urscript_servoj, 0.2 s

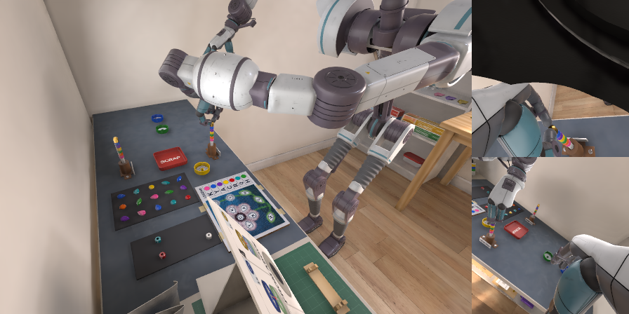R joints 30 146 -38 134 29 -1 101, 483 -498 261, 0 0 -100, 100 0 0, 119, tips 21 -13 152, 30 130 154, 6 130 155. L joints 106 -4 -79 57 111 -97 -95, 676 -249 143, 0 0 -100, 93 38 -1, 0, tips 26 -44 134, 27 -71 136, 9 -56 78. Torso joints 437. Base. Camera 1036 446 557, -46 -66 -59, -83 55 3
servoj([0.5190, 2.5493, -0.6712, 2.3355, 0.5102, -0.0150, 1.7682]) # right
rq_move(0) # right
set_thumb([0.021, -0.013, 0.152]) # right
set_index([0.030, 0.130, 0.154]) # right
set_middle([0.006, 0.130, 0.155]) # right
servoj([1.8461, -0.0782, -1.3819, 0.9873, 1.9402, -1.7012, -1.6527]) # left
rq_move(255) # left
set_thumb([0.026, -0.044, 0.134]) # left
set_index([0.027, -0.071, 0.136]) # left
set_middle([0.009, -0.056, 0.078]) # left
set_torso([0.437])
set_base([0.000, 0.000, 0.0000])

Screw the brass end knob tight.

servoj([0.5181, 2.5471, -0.6713, 2.3349, 0.5096, -0.0156, 1.7677]) # right
servoj([1.8618, -0.0922, -1.4138, 0.9618, 1.9643, -1.7182, -1.7103]) # left
set_thumb([0.026, -0.061, 0.124]) # left
set_index([0.031, -0.054, 0.126]) # left
set_base([0.000, 0.000, 0.0001])
